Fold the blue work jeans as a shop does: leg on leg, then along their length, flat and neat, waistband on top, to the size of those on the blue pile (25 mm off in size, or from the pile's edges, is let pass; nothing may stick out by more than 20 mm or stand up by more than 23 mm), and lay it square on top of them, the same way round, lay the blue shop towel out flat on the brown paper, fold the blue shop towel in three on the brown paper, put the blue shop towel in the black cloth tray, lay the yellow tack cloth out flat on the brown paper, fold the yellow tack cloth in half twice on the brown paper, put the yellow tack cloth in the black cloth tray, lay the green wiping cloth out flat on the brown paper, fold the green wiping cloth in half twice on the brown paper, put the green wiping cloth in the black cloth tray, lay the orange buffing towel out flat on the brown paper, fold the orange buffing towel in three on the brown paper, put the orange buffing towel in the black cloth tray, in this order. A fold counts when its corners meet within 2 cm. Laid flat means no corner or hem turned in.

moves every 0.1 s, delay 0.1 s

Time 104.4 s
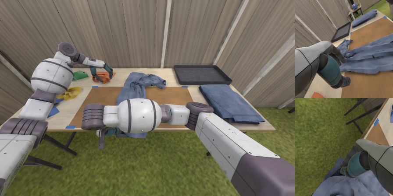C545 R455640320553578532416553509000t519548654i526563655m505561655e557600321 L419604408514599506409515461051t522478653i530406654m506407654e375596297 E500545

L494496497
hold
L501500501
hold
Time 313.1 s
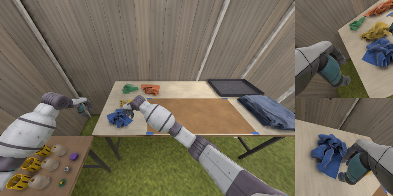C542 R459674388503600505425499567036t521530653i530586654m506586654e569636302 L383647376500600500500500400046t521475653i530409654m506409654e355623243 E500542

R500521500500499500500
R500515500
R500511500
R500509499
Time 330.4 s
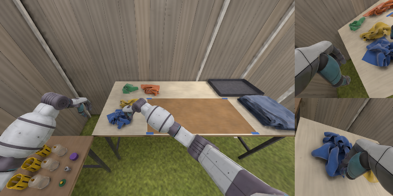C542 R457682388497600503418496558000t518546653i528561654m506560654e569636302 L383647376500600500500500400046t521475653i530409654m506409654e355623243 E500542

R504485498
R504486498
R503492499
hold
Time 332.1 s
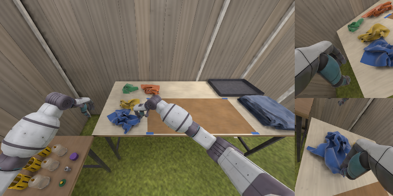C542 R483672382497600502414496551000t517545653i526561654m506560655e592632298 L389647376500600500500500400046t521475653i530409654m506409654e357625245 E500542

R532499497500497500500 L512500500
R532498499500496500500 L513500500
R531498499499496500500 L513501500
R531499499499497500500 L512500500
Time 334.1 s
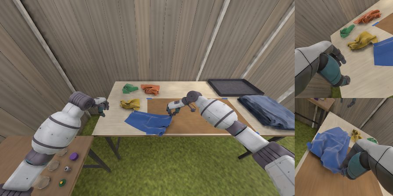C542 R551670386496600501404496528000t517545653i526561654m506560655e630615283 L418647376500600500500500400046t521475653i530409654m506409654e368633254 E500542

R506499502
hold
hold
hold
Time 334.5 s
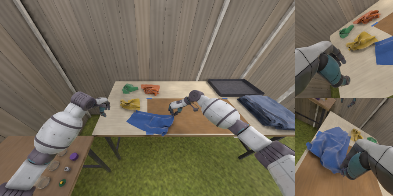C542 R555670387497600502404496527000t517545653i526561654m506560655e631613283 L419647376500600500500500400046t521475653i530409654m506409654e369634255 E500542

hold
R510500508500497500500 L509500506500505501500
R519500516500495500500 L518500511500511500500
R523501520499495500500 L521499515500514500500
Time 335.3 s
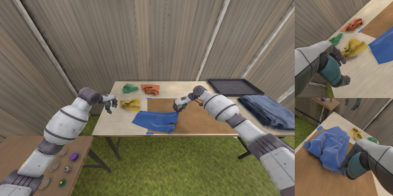C542 R567670398496600501401496516000t517545653i526561654m506560655e627611290 L431647384499600499473499404046t521475653i530409654m506409654e371632265 E500542

R522500517500496499500 L522501514500515499500
R521501517500496500500 L524502516500515499500
R521501516500496500500 L525502516501515499500
R522501515500496499500 L525501516501515500500
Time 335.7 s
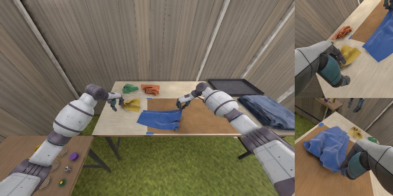C542 R577671405496600500401496510000t517545653i526561654m506560655e624609297 L441648390500600500452499412046t521475653i530409654m506409654e375631274 E500542

R521500515500497499500 L524501515500516500500
R521501516500497499500 L525501515500516499500
R521501515500496499500 L522501515500514499500
R512501509 L514501509500508499500
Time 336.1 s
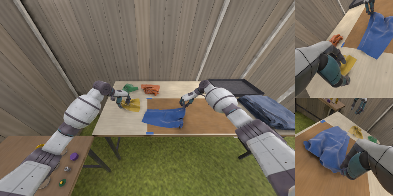C542 R586671412496600500400496505000t517545653i526561654m506560655e619605305 L452648397499600500433499426046t521475653i530409654m506409654e381629284 E500542

hold
hold
R500498499501500499500 L499498499
L500499500
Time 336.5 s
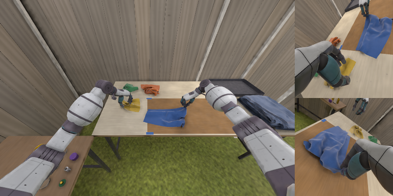C542 R588671413497600500400497504000t517545653i526561654m506560655e616603308 L454648398500600500430500429046t521475653i530409654m506409654e383628288 E500542

hold
hold
R500501500
R500501500 L500500500
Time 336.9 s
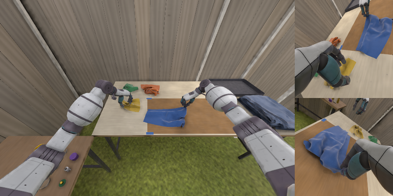C542 R588671413497600500400497504000t517545653i526561654m506560655e617603307 L454648398500600500430500429046t521475653i530409654m506409654e383628287 E500542

hold
L501501500
hold
hold
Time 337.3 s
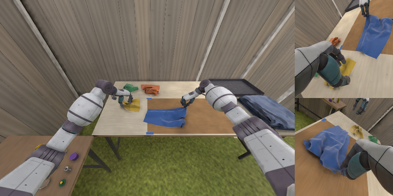C542 R588671413497600501400497504000t517545653i526561654m506560655e617603308 L455648399500600500430500429046t521475653i530409654m506409654e383628288 E500542

L515508505500507500500t500502500i500498500m500499500
L531515510500514500500
L538518513500516499500
L538517513501516499500m500499500
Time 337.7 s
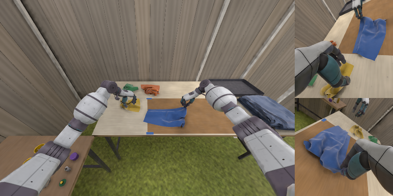C542 R588671413497600501400497504000t517545653i526561654m506560655e617603308 L464653401500600500421500439049t521477653i530407654m506408654e388628292 E500542

L537517512501515499500
L536516511501515499500
L536516511501516499500
L536516512501516499500
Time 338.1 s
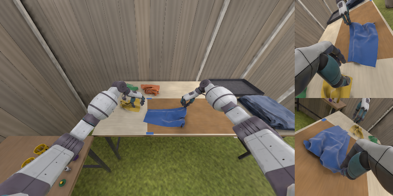C542 R588671413497600501400497504000t517545653i526561654m506560655e617603308 L480660407502600500408502460049t521477653i530407654m506407654e400628301 E500542

L537517512500515499500
L537517512500515499500
L537517512501515499500
L536517512501515499500
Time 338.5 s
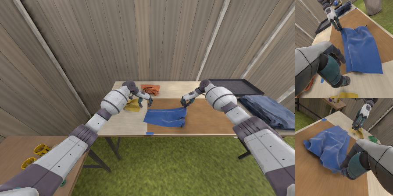C542 R588672413497600501400497504000t517545653i526561654m506560655e616603307 L496668412503600500402503483049t521477653i530407654m506407654e415625311 E500542

L532518509501512500500
L526519507501509500500
L518522503
L512521501
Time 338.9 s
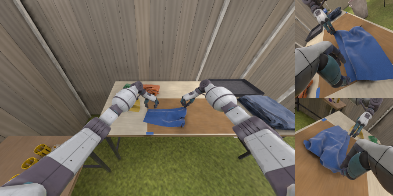C542 R588672413497600501400497504000t517545653i526561654m506560655e616603308 L509676415504600500400504500049t521477653i530407654m506407654e431620319 E500542

L506518499500500500500
L502512500
L501508500
L501506500
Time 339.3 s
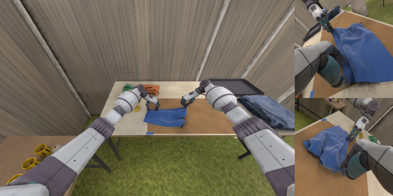C542 R588671413497600501400497504000t517545653i526561654m506560655e617603308 L511683415504600499400504500049t521477653i530407654m506407654e437620320 E500542

L500504500
hold
Lt500499500
hold
L500503500500500500500
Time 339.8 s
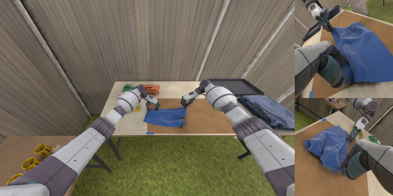C542 R588672413497600501400497504000t517545653i526561654m506560655e616603308 L512684416504600500400504500050t521477653i530407654m506407654e437620320 E500542

L500503499500500502500
L500503498500500503500
L500503498500500502500
hold
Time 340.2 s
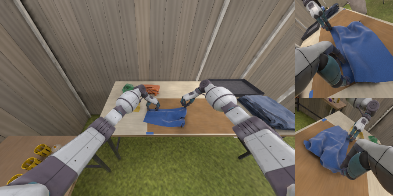C542 R588672413497600501400497504000t517545653i526561654m506560655e616603308 L512684415501600500400501500049t521477653i530407654m506407654e437620320 E500542

L499502499500500500500
hold
Lt501498500i500501500m500501500
Lt501495500i500504500m500504500
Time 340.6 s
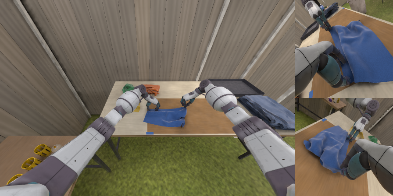C542 R588671413497600501400497504000t517545653i526561654m506560655e617603308 L512684415500600500400500500049t520477653i530407654m506407654e437620320 E500542

hold
Lt501495500i500504500m500504500
Lt501495500i500504500m500504500
Lt500495500i500504500m500504500
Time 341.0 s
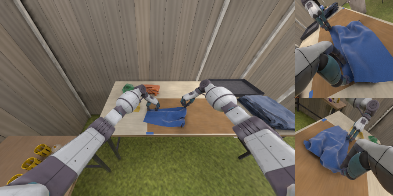C542 R588671413497600501400497504000t517545653i526561654m506561655e617603308 L512684415500600500400500500042t521474653i530411654m506411654e437620320 E500542

Lt500495500i500504500m500504500
Lt500494500i500504500m500504500
Li500505500m500504500
Lt501493499i500505500m500504500
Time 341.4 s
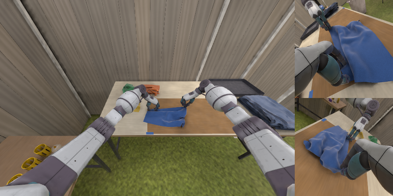C542 R588671413497600501400497504000t517545653i526561654m506561655e617603308 L512684415500600500400500500035t521471654i530416655m506416654e437620320 E500542

Lt501493499i500505500m500504500
Li500505500m500504501
Lt500496500i500506500m500504500
Lt500497500i500506500m500505500
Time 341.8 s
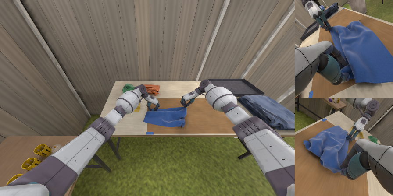C542 R588671413497600501400497504000t517545653i526561654m506561655e616603308 L512684415500600500400500500023t522464653i530420655m506421655e437620320 E500542

Li500507500m500506500
Lt500496500i500508499
Li500509499m500505500
Lt499496500i500509499m500506499
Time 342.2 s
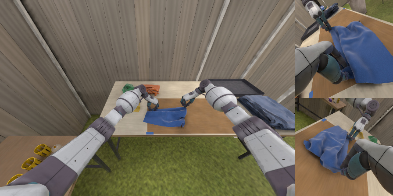C542 R588671413497600501400497504000t517545653i526561654m506561655e616603308 L512684415501600500400501500015t522461653i530425656m506426655e437620320 E500542

L498503500t500495500i500503499m500506500
Lt500494500m500506500
Lt500498499m500505500
Lm500506500
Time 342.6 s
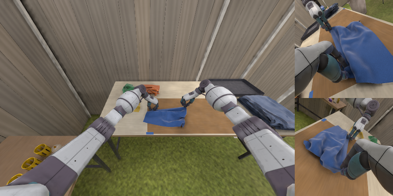C542 R588671413497600501400497504000t517545653i526561654m506561655e616603308 L512684415501600500400501500010t521460654i530425656m506433655e437620320 E500542

Lm500506500
Lt501492499i499507498m500501499
Lt502482495i499513495m500502497
Lt503473491i499519493m501504496
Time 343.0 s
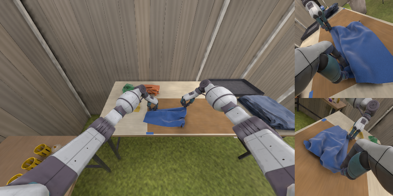C542 R588671413497600501400497504000t517545653i526561654m506561655e616603308 L512684415501600500400501500007t521459653i530425655m506438654e437620320 E500542

Lt503473490i499521492m501506496
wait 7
R500500500 L498502500
R499500500 L498501500
R499500501
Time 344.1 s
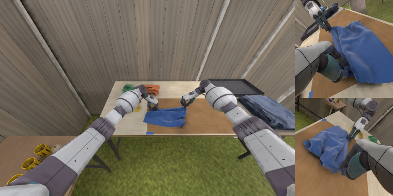C542 R588671413497600501400497504000t517545653i526561654m506561655e617603308 L512684415501600500400501500002t521455652i529425655m507439652e437620320 E500542

R499500501 L498499500
R498500500 L499496500
L499492500
R499499500 L501487500
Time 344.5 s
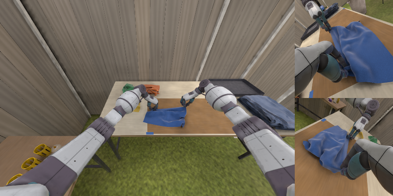C542 R587671413497600501400497504000t517545653i526561654m506561655e616603308 L512683415500600500400500500002t521455652i529425655m507439652e437620319 E500542

R499498500500499499500 L502483499
R500498500500498498500 L502482498
R500499499500498498500 L502482498
R500498499 L502483498
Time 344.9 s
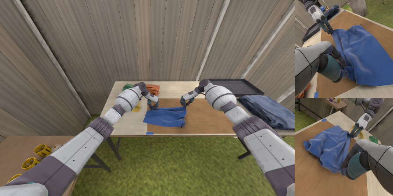C542 R587670413498600501400498502000t517545653i526561654m506561655e616603308 L512677414500600500400500500002t521455652i529426655m507439652e435619320 E500542

R500498500500499499500 L502484499
R500499500500499499500 L502490499
hold
Li500515494
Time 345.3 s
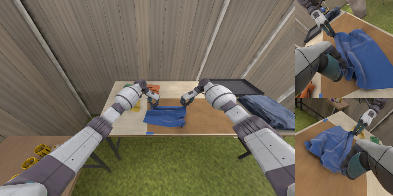C542 R587670413500600501400500500000t517546653i526561654m506561655e616602308 L513670414500600500400500500000t522450651i529431654m507440652e434619321 E500542

hold
hold
hold
L499500499
R500499499
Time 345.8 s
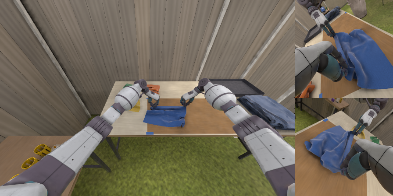C542 R587670413500600501400500500000t517546653i526561654m506561655e616602308 L513670414500600500400500500000t523450651i530431654m507440652e434619320 E500542

hold
hold
L500500500
hold
R501493498 L500492497
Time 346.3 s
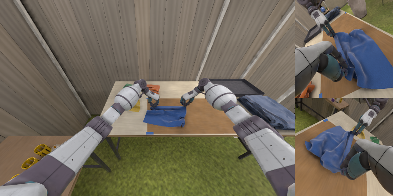C542 R587669413500600501400500500000t517546653i526561654m506561655e617602308 L513670414500600500400500500000t523450651i530431654m507440652e433619320 E500542

R501480494e513493494 L500479493
R501470490 L500469490
R500467487 L500466487
R500469487499500500500 L500469487
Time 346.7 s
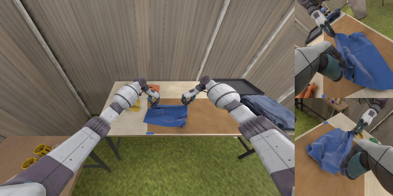C542 R587662411500600501400500500000t517546653i526561654m506561655e622600305 L513662411500600501400500500000t523450651i530431654m507440652e430618320 E500542

R500468488 L500469489
R500467489 L500468490
R500467489 L499468489
R500467488e514489493 L499468488
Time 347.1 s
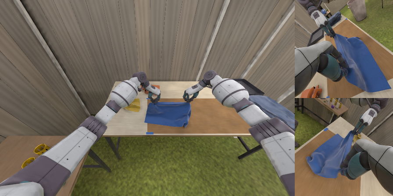C542 R587648406501600501400501501000t517546653i526561654m506561655e629597301 L513648406500600501400500500000t523450651i530431654m507440652e426618320 E500542

R501466488 L500467489
R500467488 L500467489
R500467489 L501468489
R501468489 L501468488
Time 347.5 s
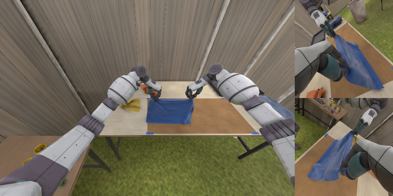C542 R587633400501600501400501501000t517546653i526561654m506561655e634593297 L513633401500600501400500500000t523450651i530431654m507440652e423615321 E500542

R501467489 L500467489
R501467488 L500467489
R500468488 L500468488
R500468489e509487496 L500469489
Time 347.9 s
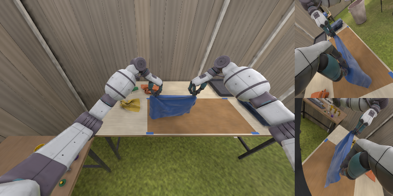C542 R587619395500600501400500500000t517546653i526561654m506561655e639589295 L513619396500600501400500500000t523450651i530431654m507440652e422612323 E500542

R500467489 L500468490
R500467489 L500468489
R500469489 L500468488
R500468489 L501467488
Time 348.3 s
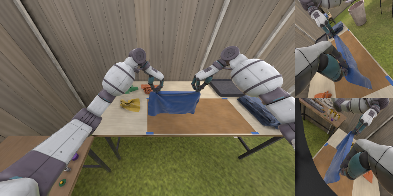C542 R587604390500600501400500500000t517546653i526561654m506561655e642583293 L513605391500600500400500500000t523450651i530431654m507440652e421608326 E500542

R500467489 L501468488
R500475491 L500476491
R500488496 L500488496
hold
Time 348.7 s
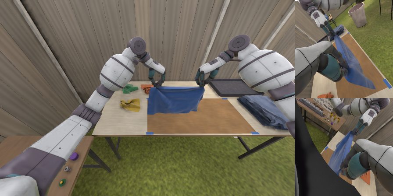C542 R587591386500600501400500500000t517546653i526561654m506561655e644579293 L513592386500600501400500500000t523450651i530431654m507440652e421603329 E500542

L500501501
hold
hold
hold
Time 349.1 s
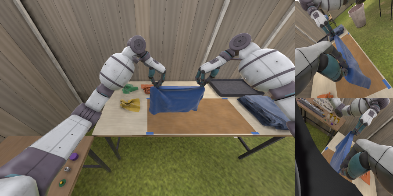C542 R587591385500600500400500500000t517546653i526561654m506561655e644579293 L513591386500600500400500500000t523450651i530431654m507440652e421602329 E500542

hold
hold
hold
hold
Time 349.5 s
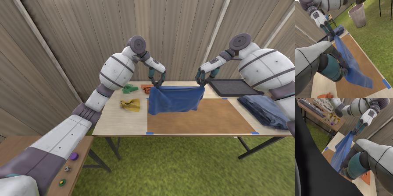C542 R587591385500600500400500500000t517546653i526561654m506561655e644579293 L513591386500600500400500500000t523450651i530431654m507440652e421602329 E500542

hold
hold
hold
hold
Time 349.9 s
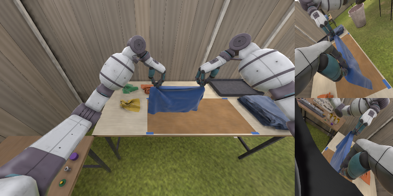C542 R587591385500600500400500500000t517546653i526561654m506561655e644579293 L513591386500600500400500500000t523450651i530431654m507440652e421602329 E500542

hold
hold
hold
hold
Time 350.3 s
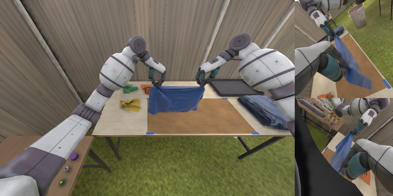C542 R587591385500600500400500500000t517546653i526561654m506561655e644579293 L513591386500600500400500500000t523450651i530431654m507440652e421602329 E500542

hold
hold
hold
hold
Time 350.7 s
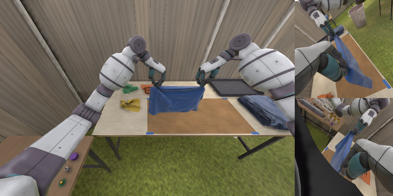C542 R587591385500600500400500500000t517546653i526561654m506561655e644579293 L513591386500600500400500500000t523450651i530431654m507440652e421602329 E500542

hold
hold
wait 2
B500499500
B500496500
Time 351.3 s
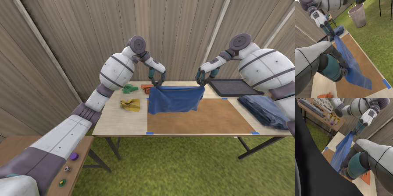C542 R587591385500600500400500500000t517546653i526561654m506561655e644579293 L513591386500600500400500500000t523450651i530431654m507440652e421602329 E500542

B500493500
B500489500
B500485500
B500482500
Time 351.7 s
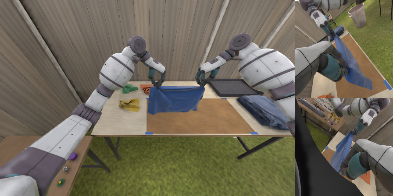C542 R587591385500600500400500500000t517546653i526561654m506561655e645579293 L513591386500600500400500500000t523450651i530431654m507440652e422602329 E500542

B500479500
R501500500 B500476500
B500474500
B500471500
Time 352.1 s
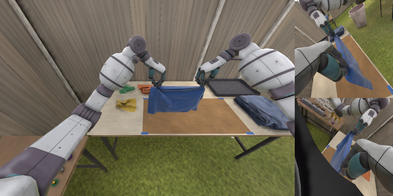C542 R587591385500600500400500500000t517546653i526561654m506561655e644579293 L513591386500600500400500500000t523450651i530431654m507440652e422602329 E500542

B500468500
B500466500
B500465500
B500464500
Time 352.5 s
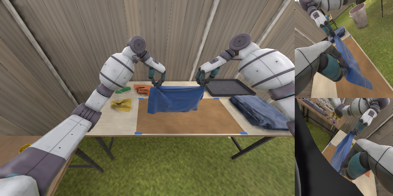C542 R587591385500600500400500500000t517546653i526561654m506561655e644579293 L513591386500600500400500500000t523450651i530431654m507440652e421602329 E500542

B500463500
B500462500
B500462500
B500462500
